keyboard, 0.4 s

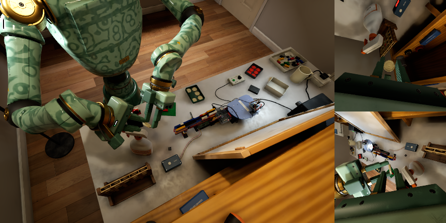R -68 471 222, 58 78 24, -44 55 -71, 23. L -33 507 249, -22 77 -59, 69 -30 -66, 30. Base. Camera 855, 4 87 50, 100 -5 0

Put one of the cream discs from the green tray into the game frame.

R> d10 f14 w5 x3 L> x6
